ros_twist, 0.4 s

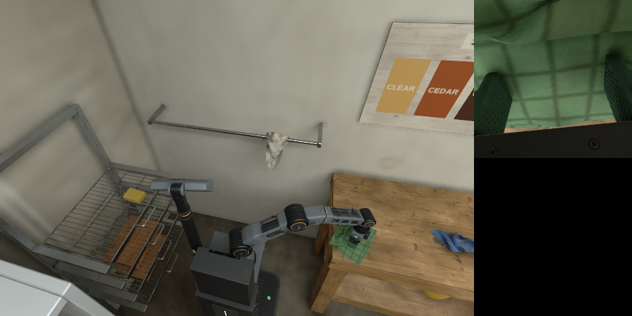R 259 -558 914, 0 -1 -100, 92 -40 0, 89. Camera -519 -208 2147, 69 23 -69, 27 -96 -5

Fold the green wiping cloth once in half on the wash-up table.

twist: {linear: {x: 0.002, y: 0.028, z: 0.000}, angular: {x: 0.01, y: 0.00, z: 0.54}}
gripper: {position: 0.090}
